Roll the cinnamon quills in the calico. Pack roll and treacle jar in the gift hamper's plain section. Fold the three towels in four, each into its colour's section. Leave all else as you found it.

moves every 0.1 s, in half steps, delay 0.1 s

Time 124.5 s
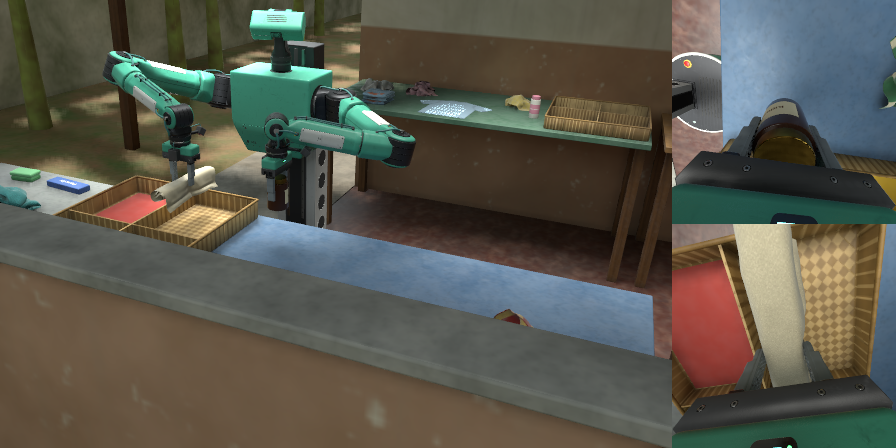C524 R383687736500600500592501460051e322610802 L460686710500600500460500408063e550649722

hold
hold
hold
hold
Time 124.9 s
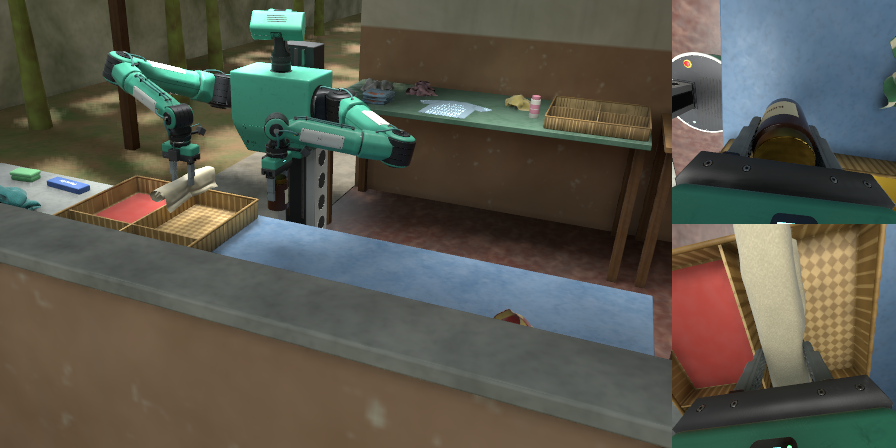C524 R383687736500600500592501460051e322610803 L460686710500600500460500408063e550649722

hold
hold
hold
hold
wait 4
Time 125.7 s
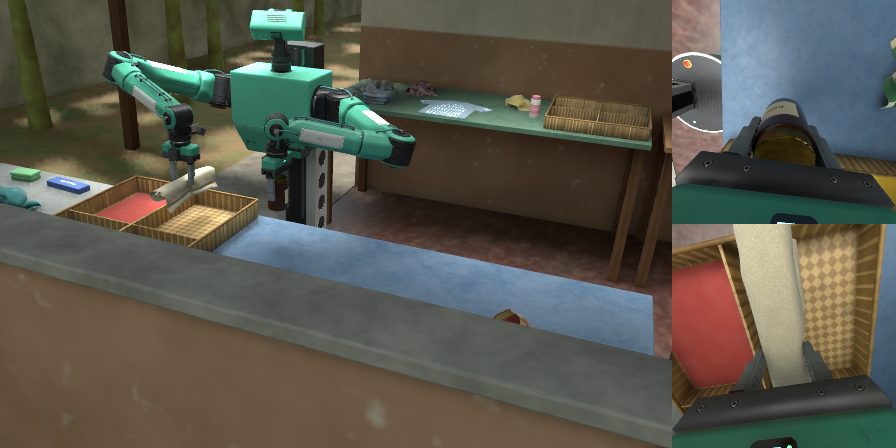C524 R383687736500600500592501460051e322610803 L460686710500600500460500408063e550649722

hold
hold
hold
hold
hold
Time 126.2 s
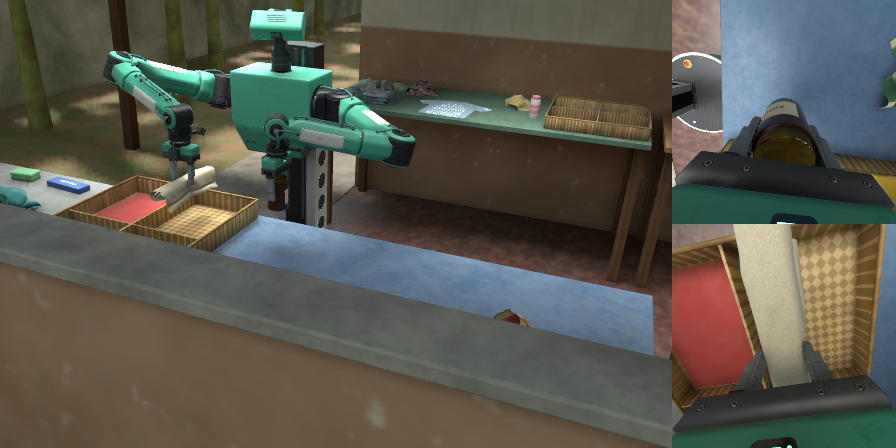C524 R383687736500600500592501460051e322610802 L460686710500600500460500408063e550649722

hold
hold
hold
hold
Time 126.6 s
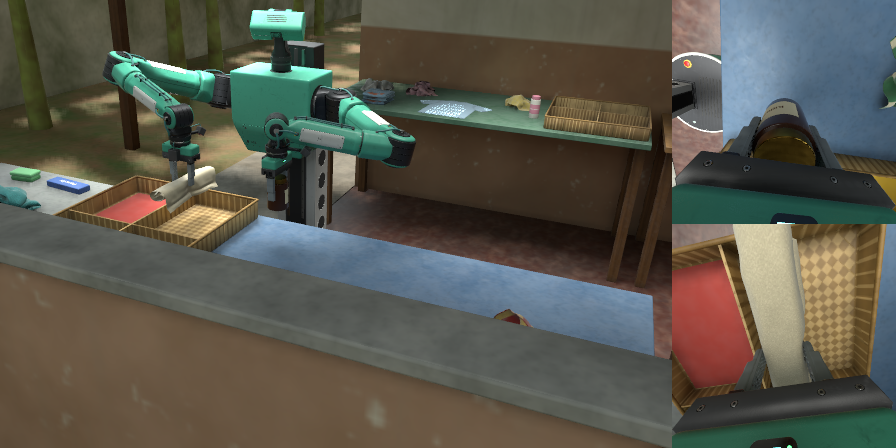C524 R383687736500600500592501460051e322610803 L460686710500600500460500408063e550649722

hold
hold
hold
hold
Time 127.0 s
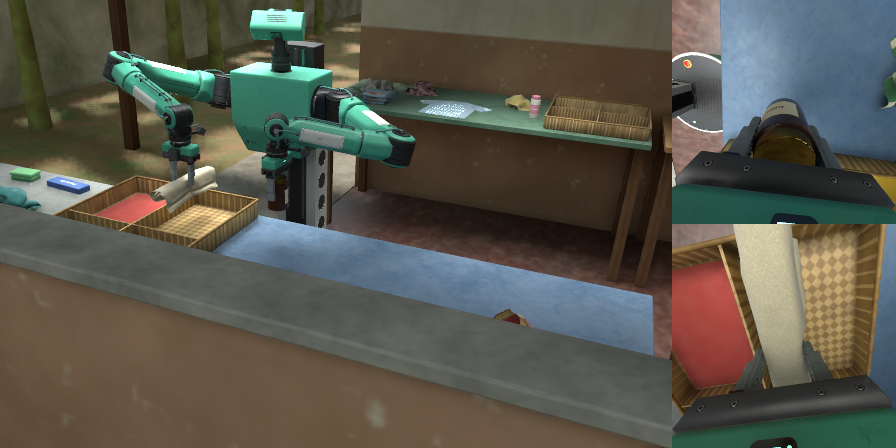C524 R383687736500600500592501460051e322610803 L460686710500600500460500408063e550649722

hold
hold
hold
hold
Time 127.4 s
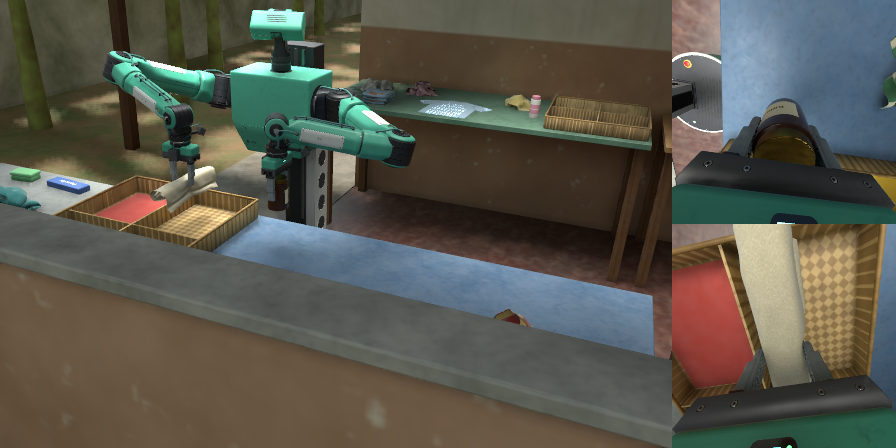C524 R383687736500600500592501460051e322610802 L460686710500600500460500408063e550649722

hold
hold
hold
hold
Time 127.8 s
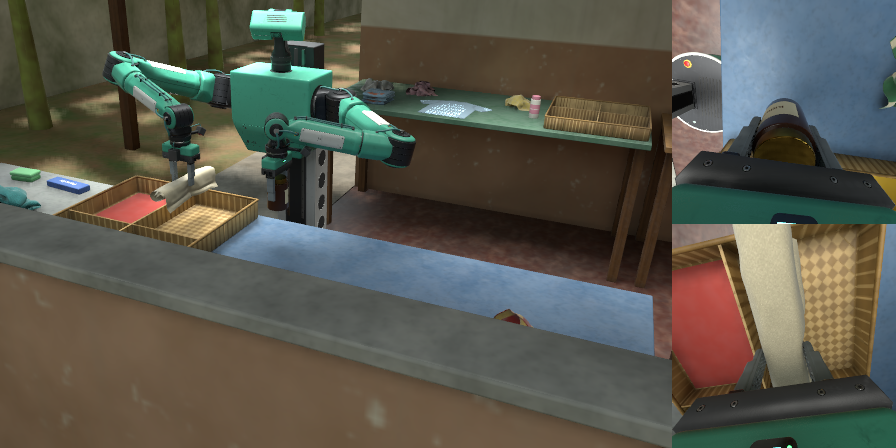C524 R383687736500600500592501460051e322610802 L460686710500600500460500408063e550649722

hold
hold
hold
hold
hold
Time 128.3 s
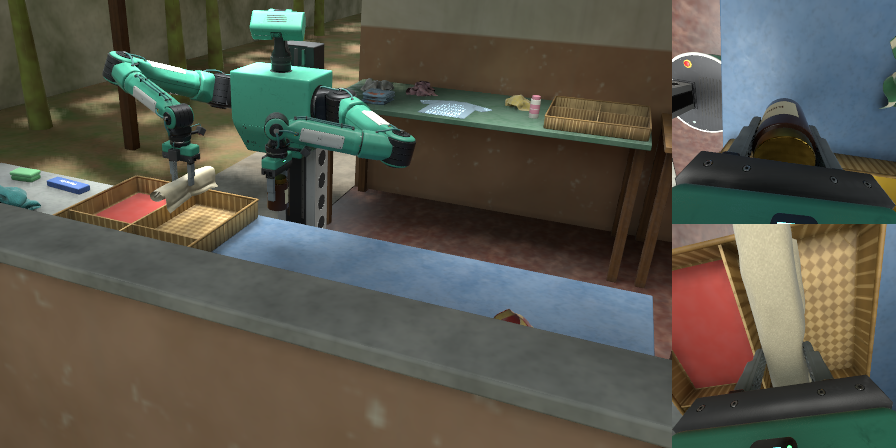C524 R383687736500600500592501460051e322610803 L460686710500600500460500408063e550649722

hold
hold
R495518503
R491536504
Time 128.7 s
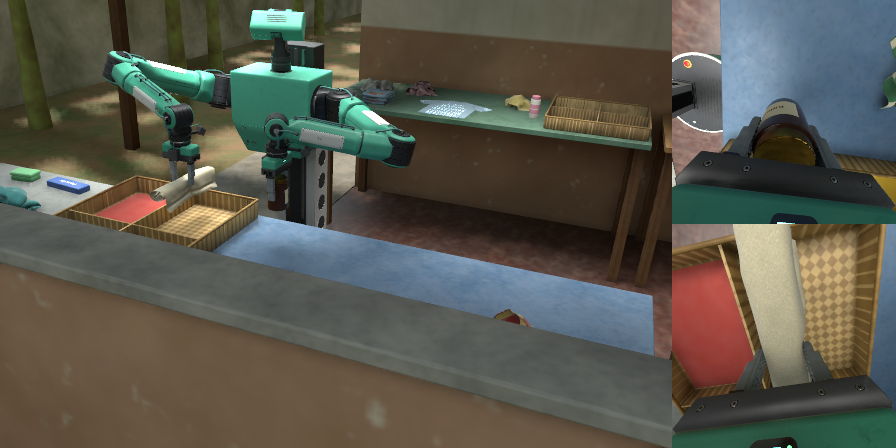C524 R382689736500600500592501460051e321611802 L460686710500600500460500408063e550649722

R487544507
R487544507
R487542505500500498500
R489542506e494522499
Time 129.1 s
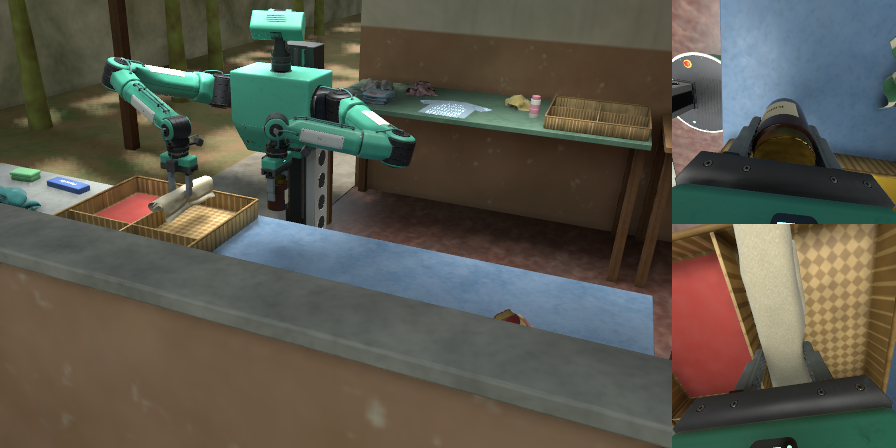C524 R380699737500600501592500460051e319617802 L460686710500600500460500408063e550649722

R493536506e499516496
R498530502498500500500
R500526500
R500528502
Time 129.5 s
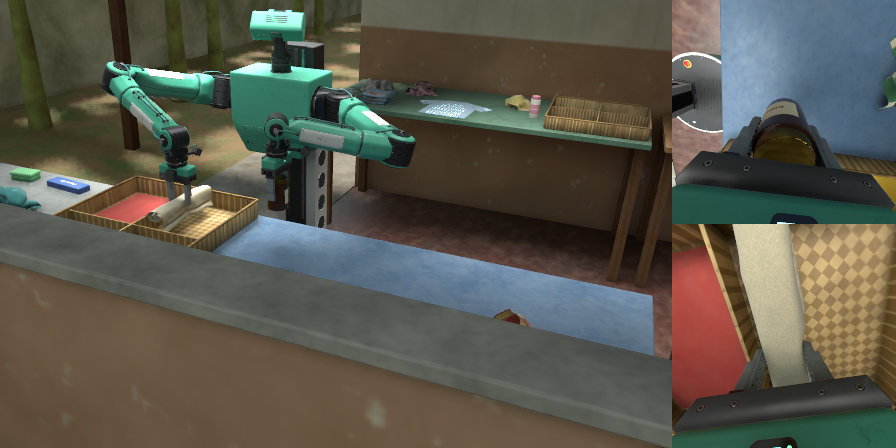C524 R379706737500600500592500460051e319620801 L460686710500600500460500408063e550649722

R501526504
R501524504
R508520500
R516514497
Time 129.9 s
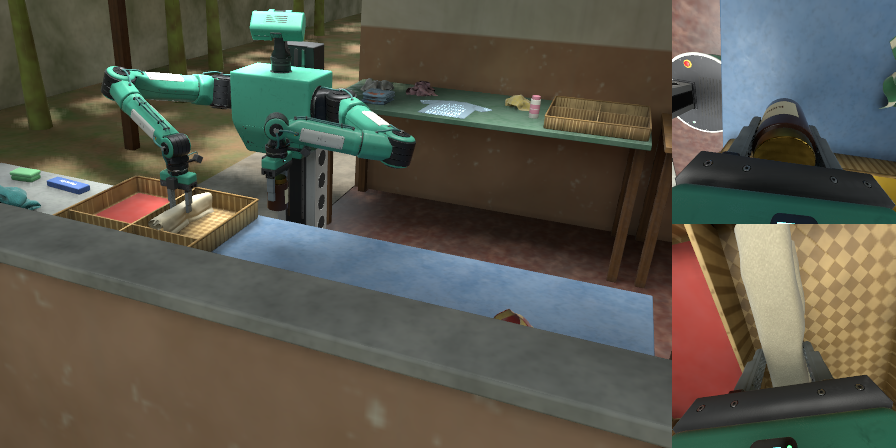C524 R379712737500600500592500460051e320623800 L460686710500600500460500408063e550649722

R517510494
R517510494
R518510496
R519508494e516504480
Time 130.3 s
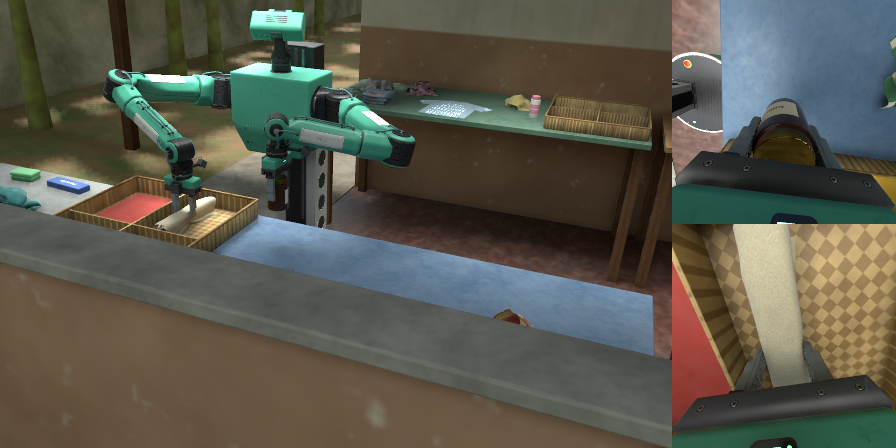C524 R383715735500600500592500460051e322625796 L460686710500600500460500408063e550649722

R521506493e518502480
R523506493
R523506491
R525504491
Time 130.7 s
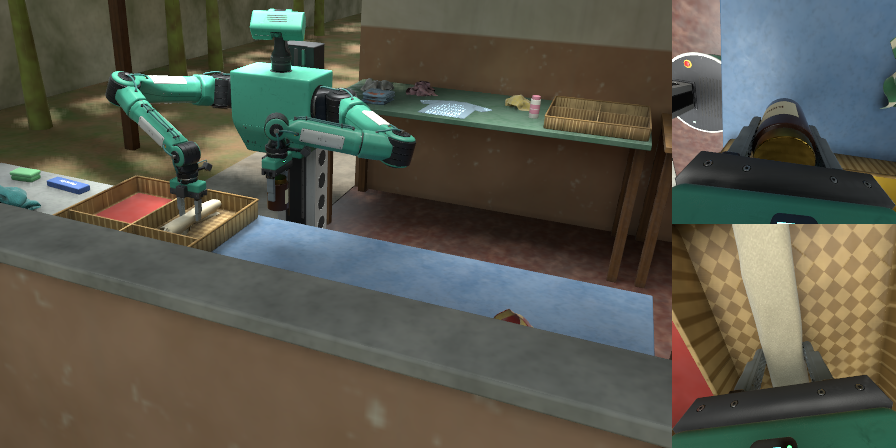C524 R388717733500600500592500460051e326625792 L460686710500600500460500408063e550649722

R525506493
R525506493
R523504491
R521504491
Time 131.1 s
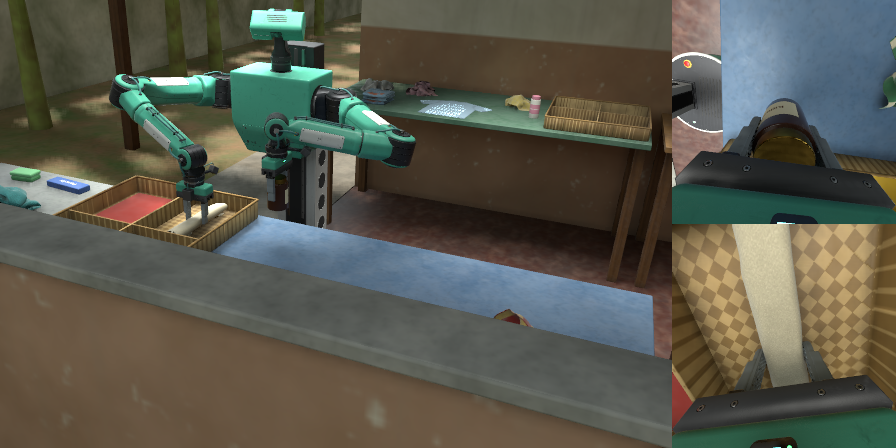C524 R393718731500600500592500460051e330627788 L460686710500600500460500408063e550649722

R521504493
R521504493
R523502493e522504481
R523502493e523502483
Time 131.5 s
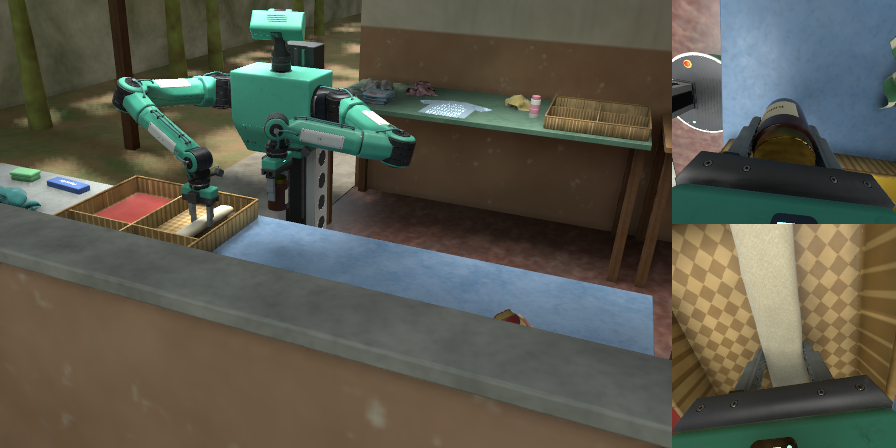C524 R398720728500600500592500460051e334628785 L460686710500600500460500408063e550648722

R514500497
hold
hold
hold
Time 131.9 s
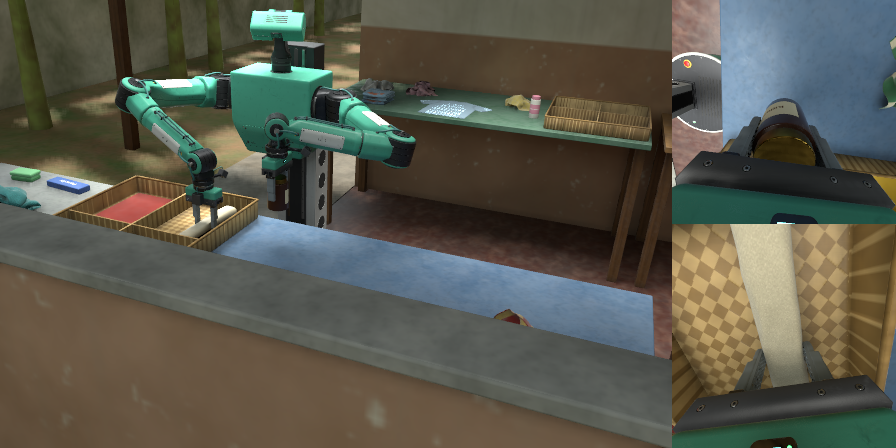C524 R400720728500600500592500460051e335628784 L460686710500600500460500408063e550649722

hold
hold
hold
hold
R500500502
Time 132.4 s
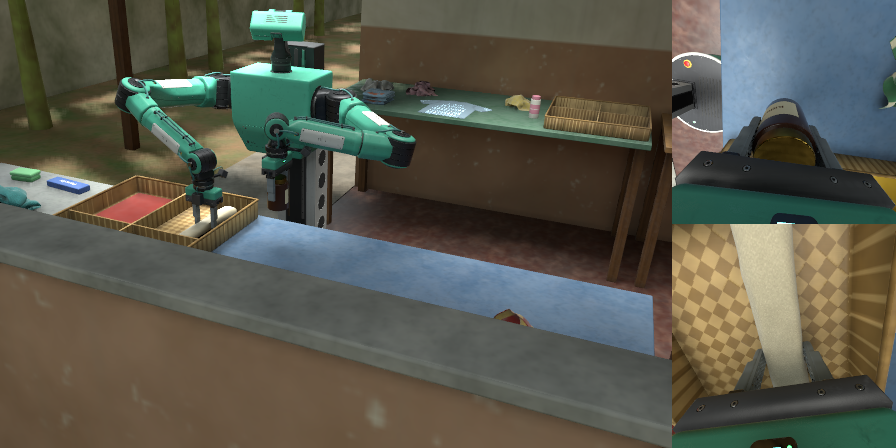C524 R400720728500600500592500460051e335628784 L460686710500600500460500408063e550649722

R502502502
R504502501
R504502501
R502502502
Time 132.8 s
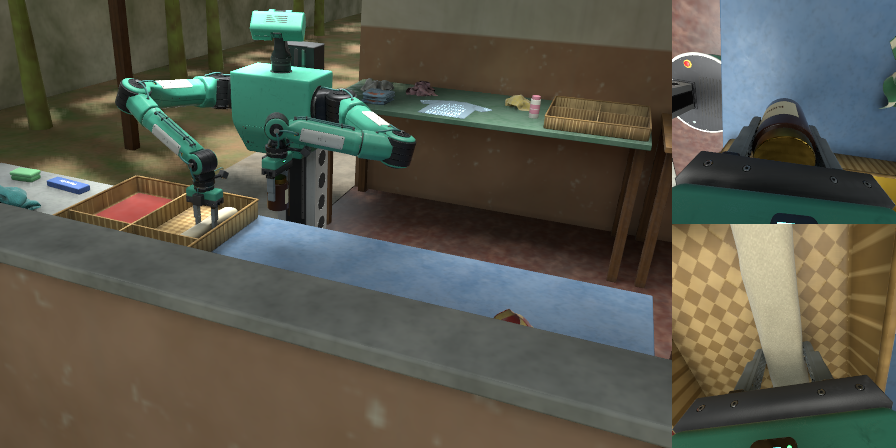C524 R401721727500600500592500460051e336629783 L460686710500600500460500408063e550649722

R502504502
R504504499
R504502499
R502502500
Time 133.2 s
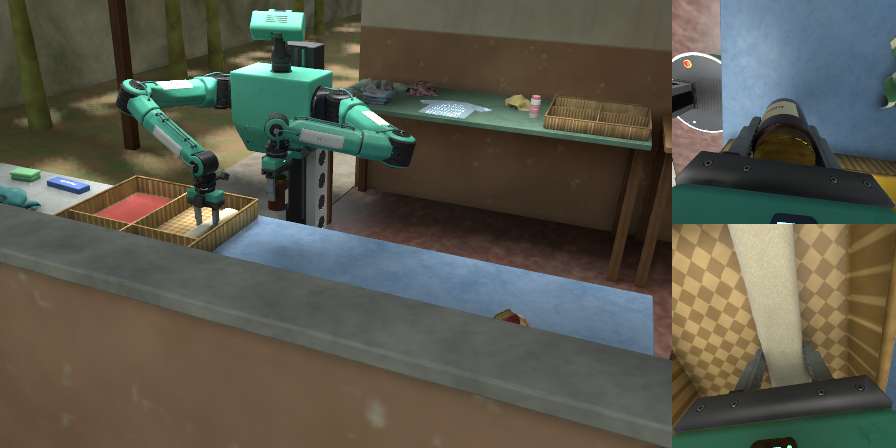C524 R402722727500600500592500460051e337630783 L460686710500600500460500408063e550649722

R502502502
R498498502
hold
R498498502
